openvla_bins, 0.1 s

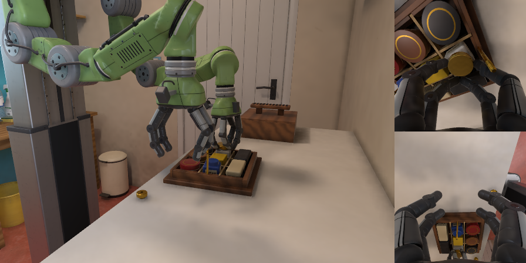R -32 37 567, 0 97 26, -95 -8 30, 61, tips 19 -38 146, 18 38 147, -18 37 147, -18 -38 146. L 95 41 865, 6 98 19, 75 -17 64, 40, tips 18 29 146, 18 -27 146, -18 -8 146, -18 7 146. Base. Camera 333, 0 -97 -26

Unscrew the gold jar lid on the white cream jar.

128 128 128 128 128 128 121 128 128 128 128 128 128 128 128 128 128 128 128 128 128 128 128 128 128 109 128 132 128 128 123 128 128 121 128 128 135 128 128 128 128
